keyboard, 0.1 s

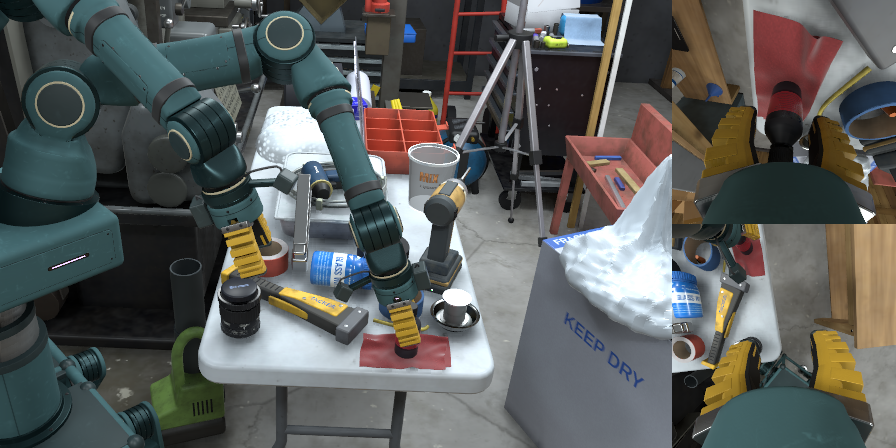R -91 526 805, 34 94 0, -1 0 -100, 54. L 151 711 889, 34 94 -3, 2 3 100, 55. Camera 772, 2 51 86, 100 -4 0

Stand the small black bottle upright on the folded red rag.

R> x1 L> a3 r10 x1
